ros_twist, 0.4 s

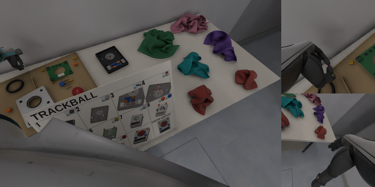R 392 -410 189, 0 0 -100, 100 0 0, 96, tips 15 -12 123, 21 106 124, 4 106 125. L 333 698 89, 3 4 -100, -60 -80 -6, 1, tips 18 -34 107, 19 -56 109, 7 -45 63. Base. Head 20 60. Camera 123 23 569, 47 17 -87, 34 -94 0

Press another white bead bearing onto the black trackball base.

right_twist: {linear: {x: 0.000, y: 0.000, z: 0.000}, angular: {x: 0.00, y: 0.00, z: 0.00}}
right_gripper: {position: 0.096}
right_thumb: {thumb_x: 0.000, thumb_y: 0.000, thumb_z: 0.000}
right_index: {index_x: 0.000, index_y: 0.000, index_z: 0.000}
right_middle: {middle_x: 0.000, middle_y: 0.000, middle_z: 0.000}
left_twist: {linear: {x: 0.200, y: -0.186, z: 0.010}, angular: {x: -0.02, y: 0.00, z: -0.22}}
left_gripper: {position: 0.000}
left_thumb: {thumb_x: 0.001, thumb_y: -0.003, thumb_z: -0.003}
left_index: {index_x: 0.000, index_y: 0.000, index_z: 0.000}
left_middle: {middle_x: 0.000, middle_y: 0.000, middle_z: 0.000}
cmd_vel: {linear: {x: 0.000, y: 0.000}, angular: {z: 0.000}}
head: {pan: 0.00, tilt: 0.00}
